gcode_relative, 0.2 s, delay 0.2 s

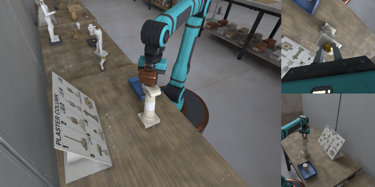R 472 93 261, -1 0 -100, -48 87 1, 27. Camera 913 439 717, -54 -50 -68, -69 72 2

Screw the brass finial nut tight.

G91 G1 X-0.2 Y0.4 Z-0.1 A0.0 B0.0 C-16.9 S23.5
